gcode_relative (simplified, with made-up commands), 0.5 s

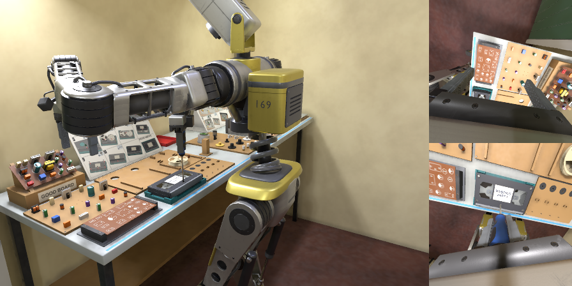R 241 63 963, 0 0 -100, 43 -91 0, 25. L 335 383 1043, 0 0 -100, 100 -1 0, 110. Base. Camera -421 881 1304, 52 -80 -30, -84 -54 -2

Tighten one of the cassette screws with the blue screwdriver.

T1 G91 G1 X-0.3 Y0.1 Z7.5 A0.1 B0.2 C12.1 S15.2
